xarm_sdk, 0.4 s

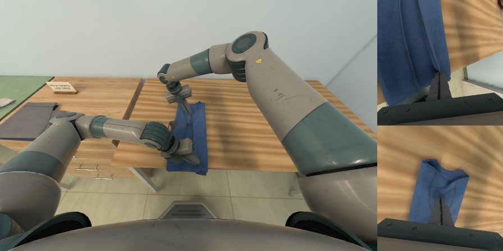R 661 -1 32, 1 -37 -93, 4 -93 37, 4. L 353 -34 24, 0 -54 -84, -6 -84 54, 3. Base. Head 0 52. Camera 131 1 574, 62 0 -79, 0 -100 0
right.set_servo_cartesian([661.4, -1.3, 32.0, 158.0, 0.5, 2.0])
right.set_gripper_position(24)
left.set_servo_cartesian([353.1, -33.7, 24.4, 147.2, -1.7, -3.2])
left.set_gripper_position(18)
base.move(0.0, 0.0, 0.0)
head.move(-0.1, 51.6)

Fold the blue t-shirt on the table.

right.set_servo_cartesian([661.5, -5.6, 31.6, 157.9, 0.5, 2.0])
right.set_gripper_position(2)
left.set_servo_cartesian([353.1, -36.4, 24.4, 147.1, -1.8, -3.1])
left.set_gripper_position(3)
base.move(0.1, 0.0, 0.0)
